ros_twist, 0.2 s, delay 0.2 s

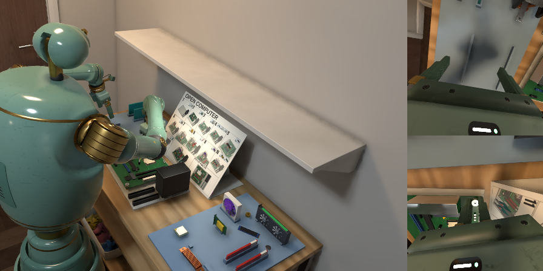R 521 48 43, 0 0 -100, 100 -4 0, 15. L 468 320 123, 25 -4 -97, -17 -98 0, 110. Base. Camera -404 -942 964, 68 51 -53, 66 -75 11

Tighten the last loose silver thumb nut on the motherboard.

right_twist: {linear: {x: 0.002, y: 0.000, z: -0.005}, angular: {x: 0.01, y: -0.03, z: -2.06}}
right_gripper: {position: 0.000}
left_twist: {linear: {x: 0.000, y: 0.000, z: 0.000}, angular: {x: 0.00, y: 0.00, z: 0.00}}
left_gripper: {position: 0.110}
cmd_vel: {linear: {x: 0.000, y: 0.000}, angular: {z: 0.00}}
